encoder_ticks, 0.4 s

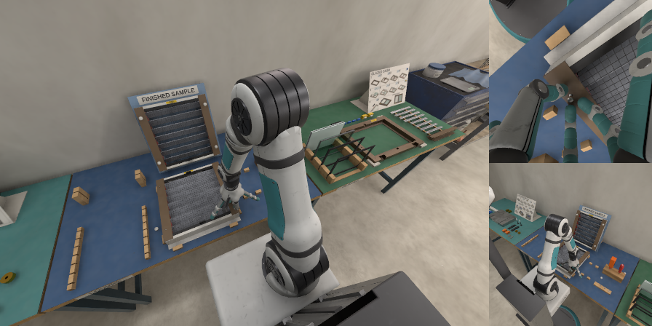R joints -7 22 137 -1 22 8, 407 41 70, -1 -1 -100, 100 -1 -1, 22, tips 0 -19 147, 112 -37 130, 11 16 147, -11 15 146, -111 -36 131. Torso joints 753. Base. Camera 13 156 845, 59 -26 -76, -40 -92 0
1971,2295,3607,2040,2294,2137,22,0,-19,147,112,-37,130,11,16,147,-11,15,146,-111,-36,131,753,0,0,2048

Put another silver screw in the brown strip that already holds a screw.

1970,2289,3608,2040,2298,2138,23,0,-19,147,112,-37,129,11,16,147,-11,15,146,-112,-36,130,753,0,0,2048
